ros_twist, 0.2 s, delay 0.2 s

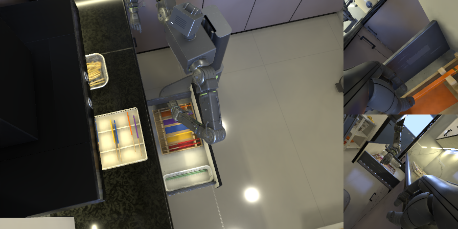R 202 -392 217, 9 33 -94, 25 91 34, 1, tips 19 27 105, 18 52 106, 4 29 64, -7 28 54, -17 30 50. L 209 148 57, -1 -6 -100, 15 99 -6, 1, tips 19 -27 105, 18 -52 105, 5 -29 64, -8 -28 55, -17 -30 49. Base. Camera 507 748 1847, -14 -30 -94, -90 44 -1

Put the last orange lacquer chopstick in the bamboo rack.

right_twist: {linear: {x: 0.000, y: 0.000, z: 0.000}, angular: {x: 0.00, y: 0.00, z: 0.00}}
right_gripper: {position: 0.001}
right_thumb: {thumb_x: 0.000, thumb_y: 0.000, thumb_z: 0.000}
right_index: {index_x: 0.000, index_y: 0.000, index_z: 0.000}
right_middle: {middle_x: 0.000, middle_y: 0.000, middle_z: 0.000}
right_ring: {ring_x: 0.000, ring_y: 0.000, ring_z: 0.000}
right_little: {little_x: 0.000, little_y: 0.000, little_z: 0.000}
left_twist: {linear: {x: 0.123, y: 0.052, z: 0.126}, angular: {x: 0.08, y: 0.03, z: 0.72}}
left_gripper: {position: 0.001}
left_thumb: {thumb_x: 0.000, thumb_y: 0.000, thumb_z: 0.000}
left_index: {index_x: 0.000, index_y: 0.000, index_z: 0.000}
left_middle: {middle_x: 0.000, middle_y: 0.000, middle_z: 0.000}
left_ring: {ring_x: 0.000, ring_y: 0.000, ring_z: 0.000}
left_little: {little_x: 0.000, little_y: 0.000, little_z: 0.000}
cmd_vel: {linear: {x: 0.000, y: 0.000}, angular: {z: 0.00}}
